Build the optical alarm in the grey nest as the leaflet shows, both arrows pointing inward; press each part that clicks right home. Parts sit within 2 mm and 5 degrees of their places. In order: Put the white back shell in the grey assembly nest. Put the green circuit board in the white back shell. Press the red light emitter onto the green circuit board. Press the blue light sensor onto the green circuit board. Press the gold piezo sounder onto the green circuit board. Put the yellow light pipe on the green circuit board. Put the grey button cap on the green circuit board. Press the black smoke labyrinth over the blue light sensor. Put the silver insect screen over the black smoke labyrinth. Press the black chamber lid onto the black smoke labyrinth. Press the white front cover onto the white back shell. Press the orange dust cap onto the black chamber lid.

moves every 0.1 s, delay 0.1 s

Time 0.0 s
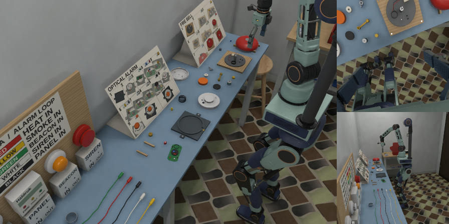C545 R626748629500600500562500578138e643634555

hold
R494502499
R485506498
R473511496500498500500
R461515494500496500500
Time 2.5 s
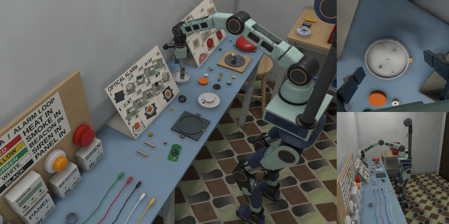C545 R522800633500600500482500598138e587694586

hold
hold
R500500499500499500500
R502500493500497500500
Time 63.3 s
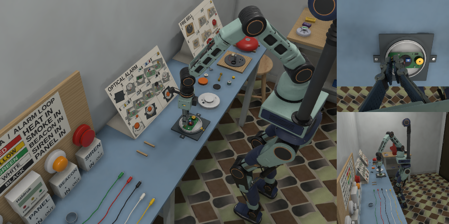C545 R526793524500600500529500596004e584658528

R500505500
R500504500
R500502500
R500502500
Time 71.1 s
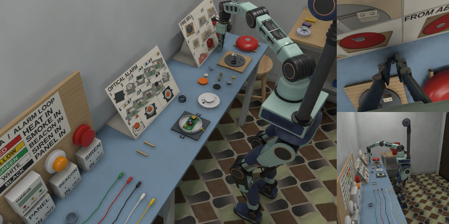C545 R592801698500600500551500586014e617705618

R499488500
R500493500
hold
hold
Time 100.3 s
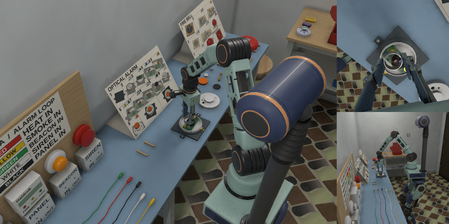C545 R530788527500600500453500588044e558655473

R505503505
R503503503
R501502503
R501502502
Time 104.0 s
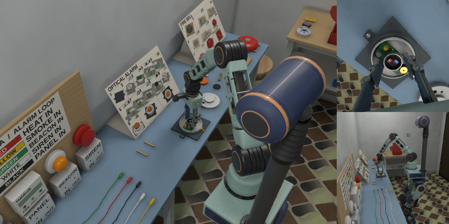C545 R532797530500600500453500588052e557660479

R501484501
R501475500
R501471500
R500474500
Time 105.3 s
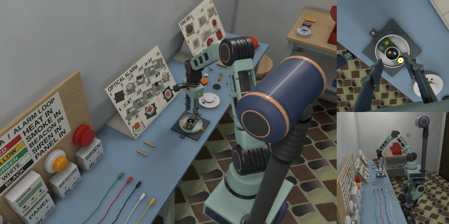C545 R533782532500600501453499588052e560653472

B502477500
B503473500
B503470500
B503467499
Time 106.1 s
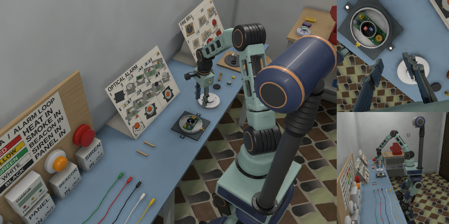C545 R549782555500600500453500588052e576653496

B503468500
B503472500
B503476500
B502480500
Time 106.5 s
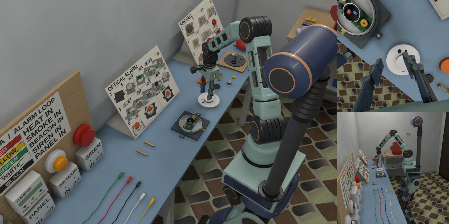C545 R555782565500600500453500588052e582653505

B501486500
B501492499
hold
hold
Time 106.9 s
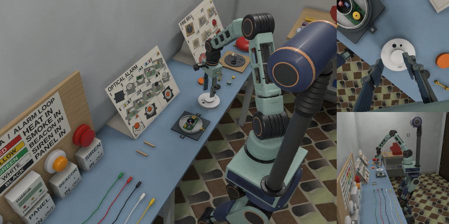C545 R558782569500600500453500588052e585653510

hold
hold
hold
R503503507
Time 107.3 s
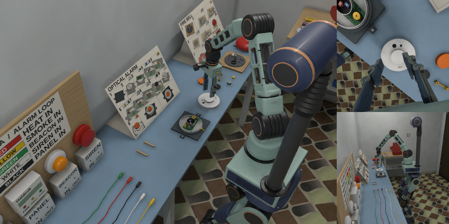C545 R558782569500600500453500588052e585653510

R507505515500503500528
R510507522500511500500
R512508525500520500500
R514510528500527500500
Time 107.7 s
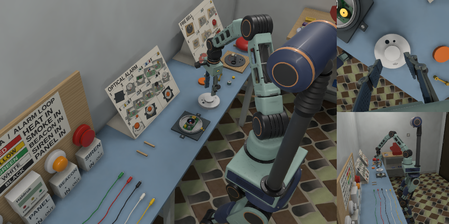C545 R561784576500600500463500593064e586656514

R515510530500531500500
R515510530501533500500
R514510530501533500500
R514512529501533500500
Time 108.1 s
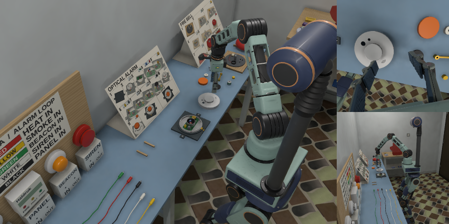C545 R568789589500600500510500599080e584664521

R513513527501531500500
R512512524501523500500
R511511522501515500500
R508510517
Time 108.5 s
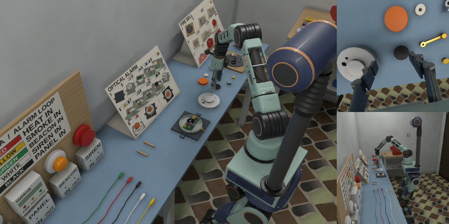C545 R574795602500600500551500586080e583676529

R505507512500502500500
R502503506
R501502502
hold
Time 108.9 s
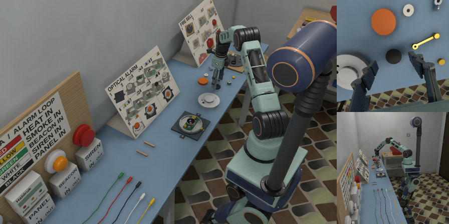C545 R575797605500600500553500585080e584680531

R500500500
R500500500501501500481
R500502500500506500500
R500505501500512500500
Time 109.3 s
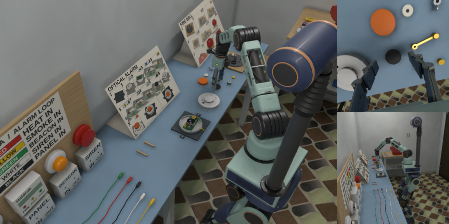C545 R575797605500600501554500584074e584680531

R500508502500519500500
R500508501500521500500
R500508500500516499500
R499508500500509500500
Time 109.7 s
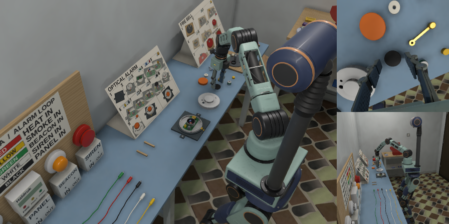C545 R575800605500600500575500567061e582682532

R500507500500504500500
R501506500
hold
hold
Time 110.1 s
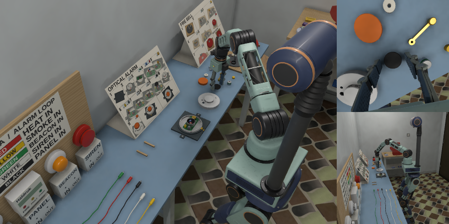C545 R575803605501600500578500562061e581684533

hold
R500500500500500500473
hold
hold
hold
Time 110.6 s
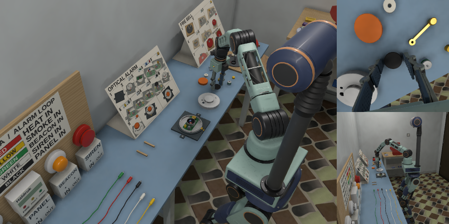C545 R575803605501600500578500562048e581684533

hold
hold
R500499500
R500493500
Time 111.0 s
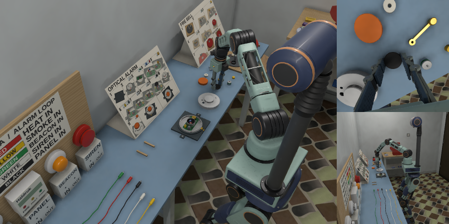C545 R575803605501600500578500562043e581684533

R500487500
R500485500
R500487500
R500493500
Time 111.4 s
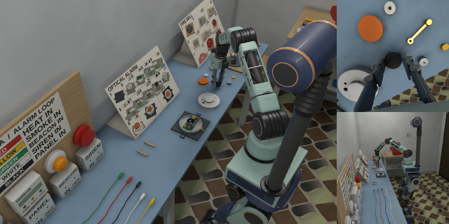C545 R575798605500600500578499562043e581681532

hold
R500500500
hold
R499499499
R496495493
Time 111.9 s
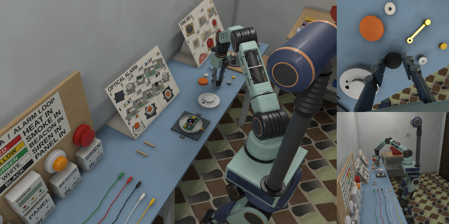C545 R575797605501600500578500562043e581680531

R492490486500501500500
R486483475500504500500
R481481466500508500500
R476484457500512500500
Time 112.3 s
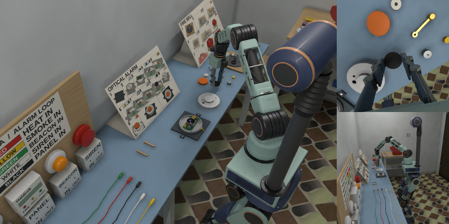C545 R572793599500600501580499560043e579673526

R473489450499516500500
R470494446499518500500
R469498447499517499500
R470500447499517499500
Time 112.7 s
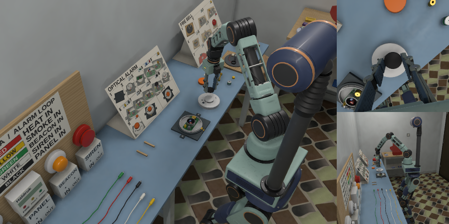C545 R558787575500600502593499538043e569657509

R470500445499518500500
R471501447499517500500
R472502449499516500500
R474504453499514500500
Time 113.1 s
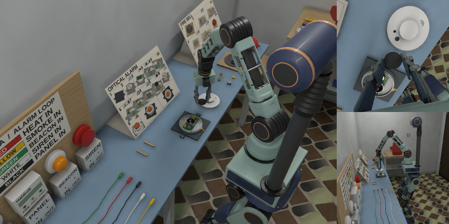C545 R547787555501600501599499516043e563652498

R478505461499511500500
R482506469499507500500
R485506475499503500500
R489504484500501501500
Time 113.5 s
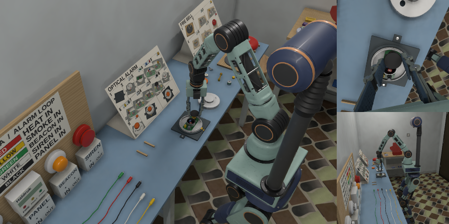C545 R537790537501600501600499498043e557649488

R494504490
R497502494
R498502496
R498501497
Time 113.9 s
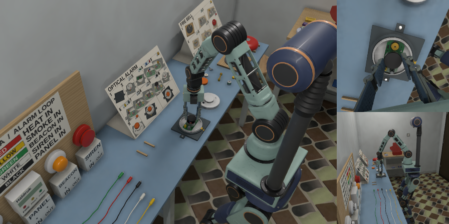C545 R534791531500600501600500497043e556649486

R499501498
R499501499
hold
R500500500
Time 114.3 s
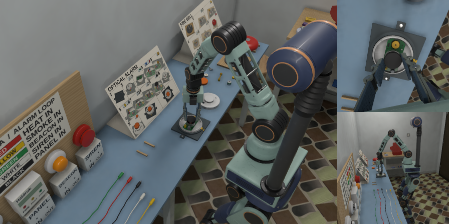C545 R533792530500600501600500497043e555649486

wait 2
R500501500
R500502500
R500503500
R500503500
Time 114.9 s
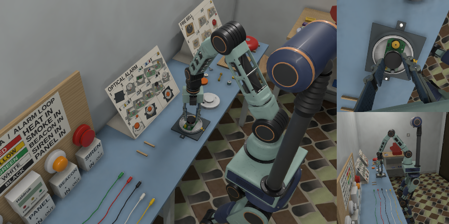C545 R533792530500600501600500497043e555649486

R500504500
R501504500
R501504500
R500505500
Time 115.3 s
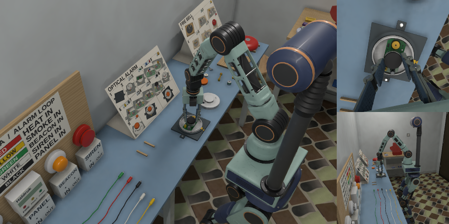C545 R533794530500600500600500497043e554650487

R500505500
R500506500
hold
R500505500
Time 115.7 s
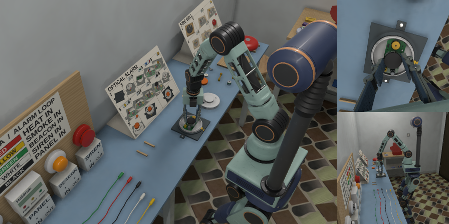C545 R533795530500600501600500497043e554651488

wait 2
R500503500
R500501500500500500514
R500500500500500500508
hold
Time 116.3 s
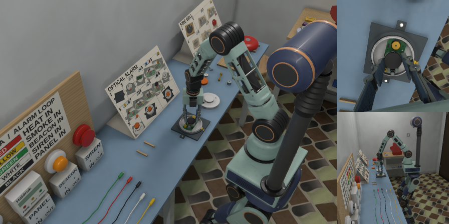C545 R533795530501600500600499497044e554651488

hold
hold
hold
R500492500
R502486503500501500537
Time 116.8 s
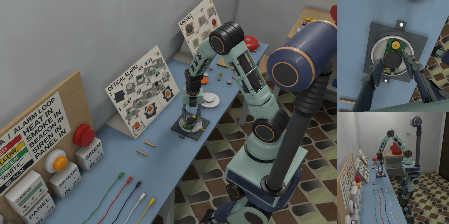C545 R533795530500600500600500497051e554651488

R510487515500505500500
R518492528500510500500
R524496539500519500500
R527498545500526500500
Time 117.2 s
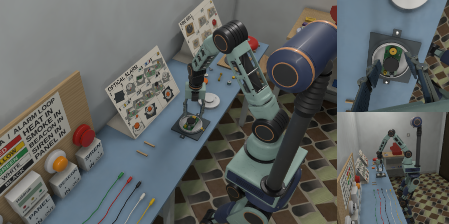C545 R537790537500600500599500490068e557649488

R528500546500528500500
R528500544500528500500e498515521
R526501541500526500500
R523503538500522500500
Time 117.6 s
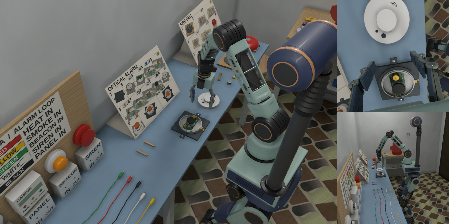C545 R549789557500600500587499450088e558655498

R519505531501515500500
R516506525501508500500
R512506517
R508506511
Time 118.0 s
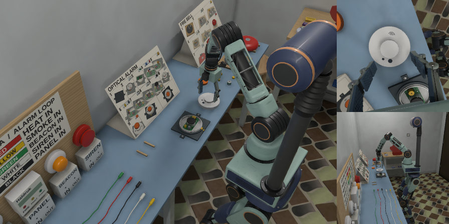C545 R558791571500600499572499431088e558661507

hold
hold
R500500500
hold
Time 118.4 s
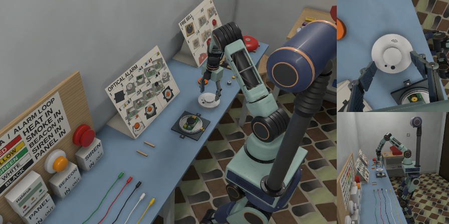C545 R560793574500600499572500431088e559663509

R500501500500500500481
R500505501500497500500
R501509501500494500500
R501512501500495500500
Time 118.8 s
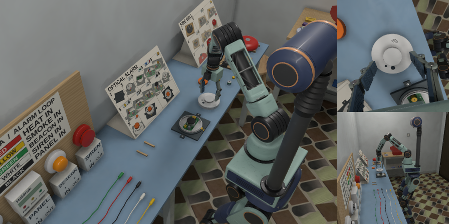C545 R560793574500600500573500432081e559664510

R501511501
R500509500500499500500
R500507500
hold
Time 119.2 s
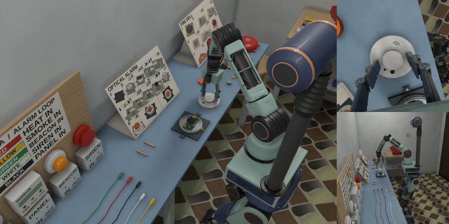C545 R560798574500600499576499436069e559666512

hold
hold
R500500500500500500473
hold
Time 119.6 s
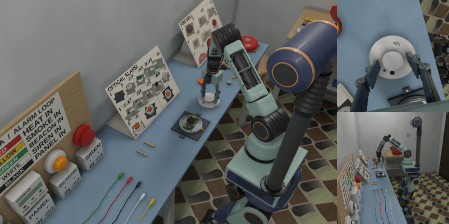C545 R560799574500600500577499436069e559667513

hold
hold
hold
hold
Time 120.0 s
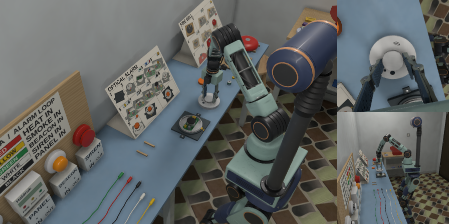C545 R560799574500600499577499436051e559667513

R500496500
R500490500
R500486500
R500486499
